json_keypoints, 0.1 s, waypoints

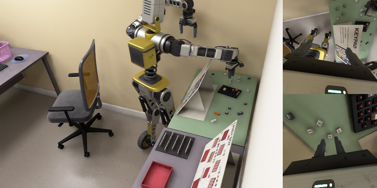R 474 -374 51, 0 0 -100, -100 -2 0, 30. L 260 -131 422, 0 0 -100, 0 -100 0, 110. Base. Camera -1010 -1199 1197, 47 64 -61, 74 -66 -12
{"right": {"points": [474.6, -374.0, 170.8, 499.4, -374.0, 50.7, 449.4, -374.9, 50.8]}, "left": {"points": [259.6, -130.7, 542.0, 259.7, -195.7, 422.0, 259.5, -65.7, 422.0]}, "base": [0.0, 0.0, 0.000]}

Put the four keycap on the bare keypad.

{"right": {"points": [474.2, -375.3, 150.5, 498.5, -374.9, 30.3, 448.5, -375.8, 30.6]}, "left": {"points": [259.6, -130.7, 541.9, 259.7, -195.7, 422.0, 259.4, -65.7, 421.9]}, "base": [-0.6, 0.0, 0.000]}
